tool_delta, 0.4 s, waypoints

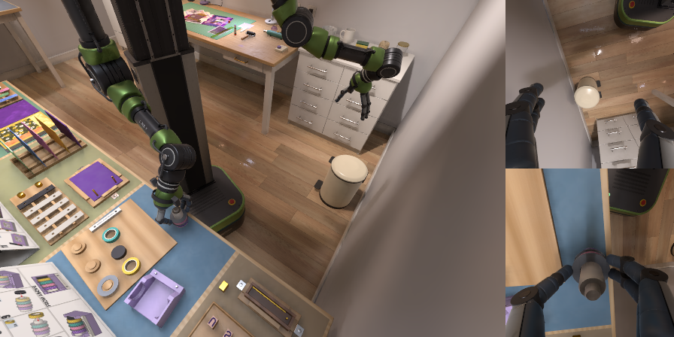R -231 705 392, 2 100 1, 61 -2 79, 48, tips 0 -33 145, 12 32 146, -12 34 147. L 448 593 867, 0 100 0, -59 0 81, 126, tips 0 75 145, 12 -74 147, -12 -74 147. Base. Camera 761, 2 76 65, 100 -3 0

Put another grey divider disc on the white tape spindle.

R500500501500500500508t500495500i500504500m500504500 L500500500500500500500 B500500500
